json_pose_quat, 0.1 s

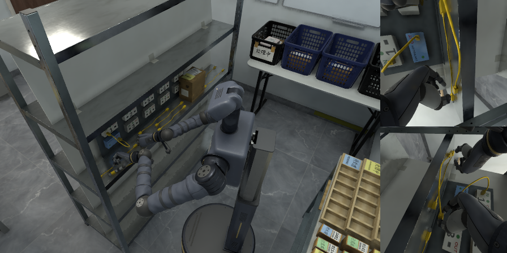R 584 -127 49, 64 -51 -58, 62 78 0, 4, tips 15 33 124, 16 59 126, 7 45 65, -10 42 58, -22 41 53. L 640 101 41, 54 62 -57, -76 66 0, 13, tips 15 -27 124, 15 -66 126, 7 -44 74, -10 -40 66, -21 -39 60. Base. Camera -26 844 1266, 21 -68 -70, -95 -30 1
{"right": {"position": [0.584, -0.127, 0.049], "rotation": [0.434, 0.291, 0.838, -0.153], "gripper": 0.004, "thumb": [0.015, 0.033, 0.124], "index": [0.016, 0.059, 0.126], "middle": [0.007, 0.045, 0.065], "ring": [-0.010, 0.042, 0.058], "little": [-0.022, 0.041, 0.053]}, "left": {"position": [0.640, 0.101, 0.041], "rotation": [0.420, -0.368, 0.807, 0.191], "gripper": 0.013, "thumb": [0.015, -0.027, 0.124], "index": [0.015, -0.066, 0.126], "middle": [0.007, -0.044, 0.074], "ring": [-0.010, -0.040, 0.066], "little": [-0.021, -0.039, 0.060]}, "base": [0.000, 0.000, 0.000]}

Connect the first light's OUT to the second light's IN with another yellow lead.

{"right": {"position": [0.584, -0.128, 0.049], "rotation": [0.434, 0.292, 0.838, -0.153], "gripper": 0.000, "thumb": [0.016, 0.041, 0.122], "index": [0.017, 0.051, 0.124], "ring": [-0.011, 0.042, 0.058], "little": [-0.021, 0.040, 0.053]}, "left": {"position": [0.642, 0.102, 0.039], "rotation": [0.417, -0.378, 0.802, 0.198], "gripper": 0.012, "ring": [-0.010, -0.041, 0.066], "little": [-0.021, -0.039, 0.059]}}
